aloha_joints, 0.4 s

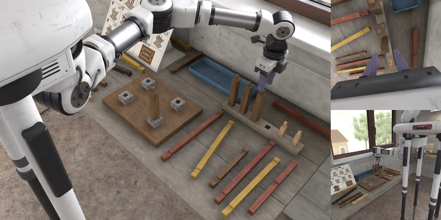R joints -17 92 97 69 86 84 38, 845 -185 202, 0 0 -100, 100 1 0, 40. Torso joints 687. Base. Camera 35 -552 925, 48 51 -72, 72 -69 -1
[-0.303, 1.610, 1.690, 1.208, 1.493, 1.472, 0.664, 0.37, 0.687, 0.000, 0.000, 0.000]

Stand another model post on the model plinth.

[-0.298, 1.530, 1.745, 1.196, 1.545, 1.394, 0.670, 0.37, 0.687, 0.000, 0.000, 0.000]
